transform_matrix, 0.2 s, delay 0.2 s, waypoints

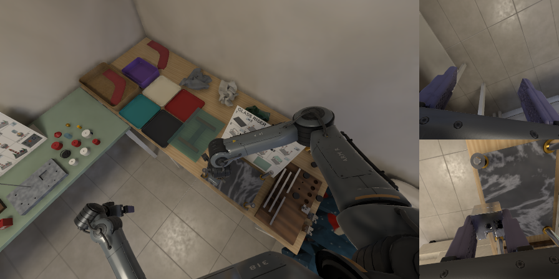R 322 -92 245, 0 -1 -100, 58 -81 0, 40. L 304 395 204, 0 0 -100, 0 100 0, 94. Base. Head -17 68. Camera 215 -17 1028, 36 -11 -92, -30 -96 0
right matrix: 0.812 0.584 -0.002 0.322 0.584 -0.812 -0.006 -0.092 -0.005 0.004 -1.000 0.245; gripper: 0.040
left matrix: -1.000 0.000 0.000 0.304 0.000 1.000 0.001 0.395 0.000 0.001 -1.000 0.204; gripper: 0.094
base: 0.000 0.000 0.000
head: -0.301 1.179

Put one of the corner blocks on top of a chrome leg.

right matrix: 0.797 0.604 0.003 0.387 0.604 -0.797 -0.005 -0.039 -0.001 0.006 -1.000 0.226; gripper: 0.028
left matrix: -1.000 0.000 0.001 0.304 0.000 1.000 0.000 0.395 -0.001 0.000 -1.000 0.204
head: -0.293 1.179
